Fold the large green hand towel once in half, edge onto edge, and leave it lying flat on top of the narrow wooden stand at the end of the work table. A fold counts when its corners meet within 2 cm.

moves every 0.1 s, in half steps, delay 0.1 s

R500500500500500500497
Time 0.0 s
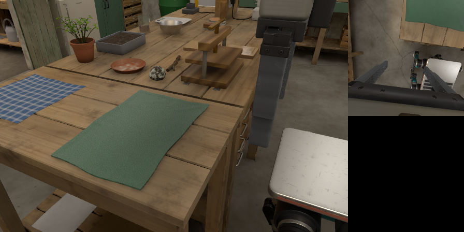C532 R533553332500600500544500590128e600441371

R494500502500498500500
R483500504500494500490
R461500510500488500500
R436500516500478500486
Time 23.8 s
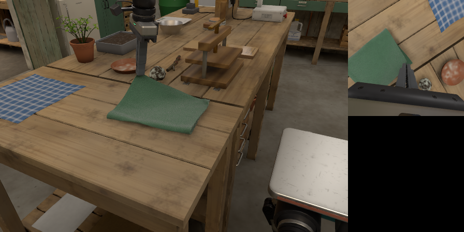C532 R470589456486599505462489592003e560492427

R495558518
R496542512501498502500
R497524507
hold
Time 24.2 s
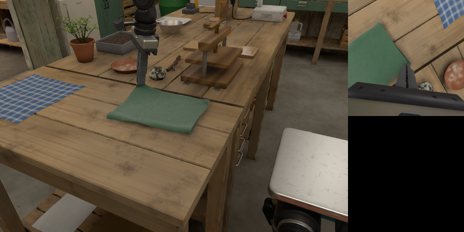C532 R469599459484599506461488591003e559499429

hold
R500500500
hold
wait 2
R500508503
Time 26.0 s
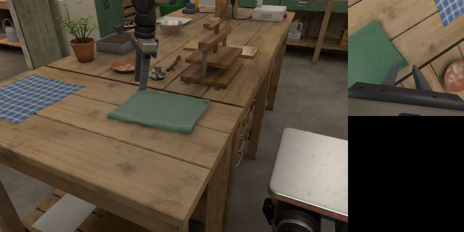C532 R468600463484599506461488591046e558504430

R508472501500506500500
R521470492497514500500
R536470485497526500500
R549478480496536498500
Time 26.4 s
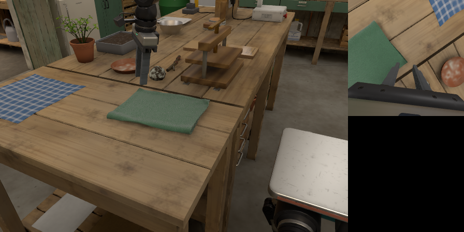C532 R470596463484599506465488593046e559500430

R559484476496544498500
R563490475495548496500
R565492474493550497500
R565492474493550497500
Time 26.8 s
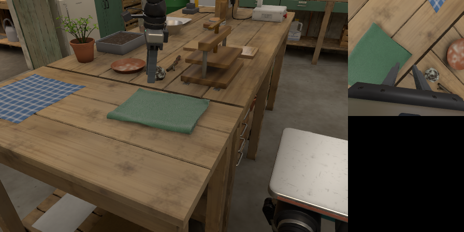C532 R479593459487599508488491599046e563487428

R564492472493550497500
R564492472495550496500
R564494472494548495500
R565494471494548495500
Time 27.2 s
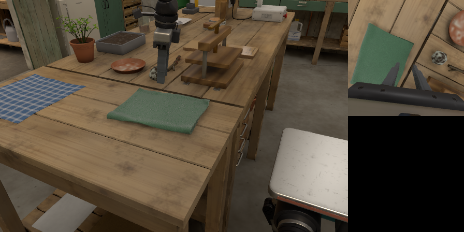C532 R489592455490599508517494598046e566476424

R564494472493548497500
R564492472493550497500
R564492472493550497500
R564492472495550496500
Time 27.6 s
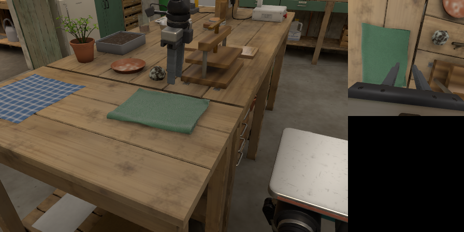C532 R499591450493600506543497590046e569469419

R566494473495550496500
R564494472495550496500
R564494472492550496500
R562494471492548496500
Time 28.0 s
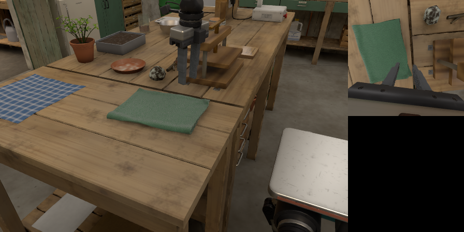C532 R510590446496600505567499574046e573462415

R562492471493548497500
R561492472495548496500
R558494474495546496500
R547496479495536496500
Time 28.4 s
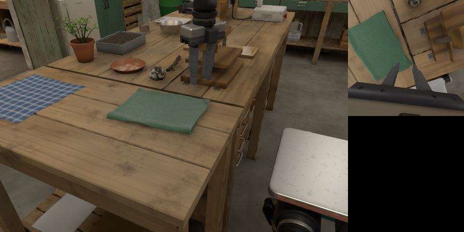C532 R520589441499600502584500554046e577457411

R534496486496526498500
R519498492
R509498496
R503500498
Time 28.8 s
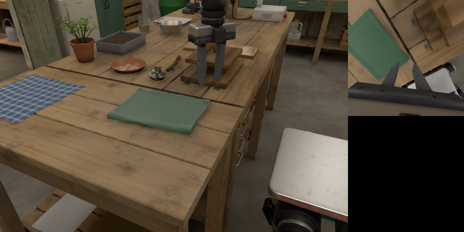C532 R525588438500600500591500541046e579454409

hold
hold
R500514500
R500530500
R500558500
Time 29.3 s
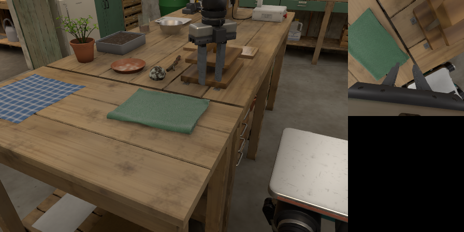C532 R526589438500600500591500541046e579454409

R501576502
R500574503
R500562503500502500500
R500546500
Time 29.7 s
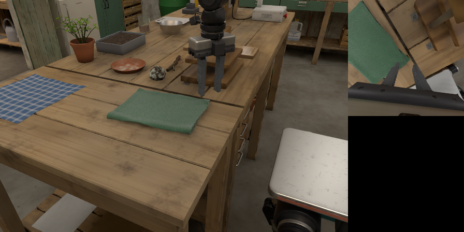C532 R526599438500600500591500541046e574460412

R499536498
R493524497
R488512496500500500486
R483504493
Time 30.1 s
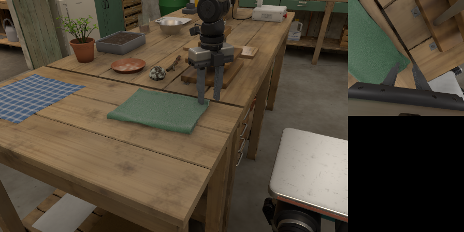C532 R525606438500600500592500540046e571464413

R480500489500500500473
R480500489
R480502492
hold
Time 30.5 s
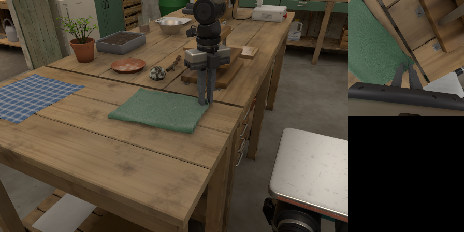C532 R523606437500600500592500540018e570465412

R492502496
hold
R499500498501500502491
R500500500501500502491
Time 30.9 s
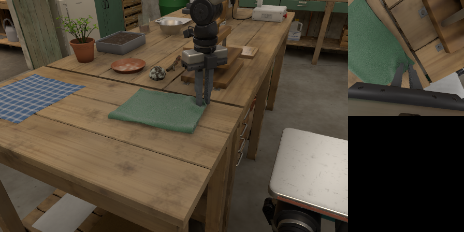C532 R521606436500600500592500540018e569466411

R500500500500500500495
hold
hold
hold
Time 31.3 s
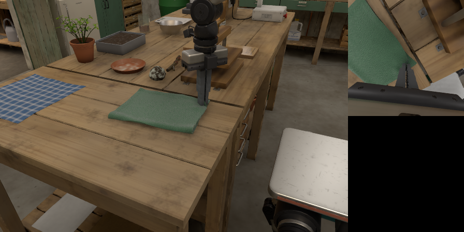C532 R521606436500600500592500540004e569466411

R500498500
R500492500
R500484500
R500470500
R500460500
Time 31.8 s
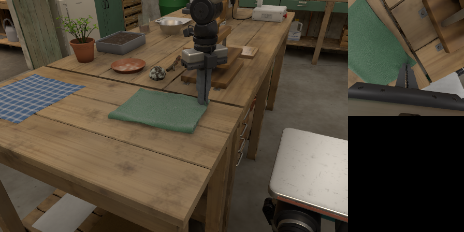C532 R521605436500600500592500540004e569465411

R500466500
R501480502
R501494502
hold
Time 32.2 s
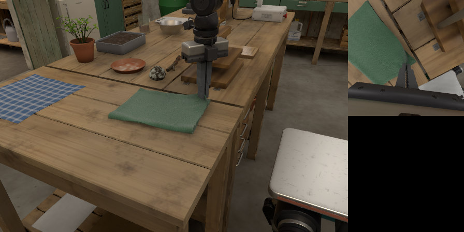C532 R521600436500600500592500540004e572462410

hold
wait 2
R496492498
R489480495
R480464489
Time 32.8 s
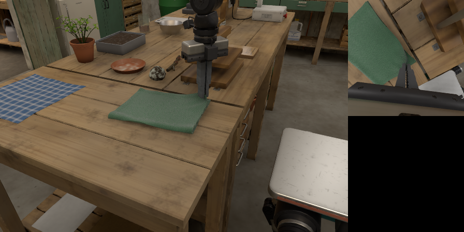C532 R520599436500600500592500540004e572462410

R474452484
R467446481
R466444480
R463444479
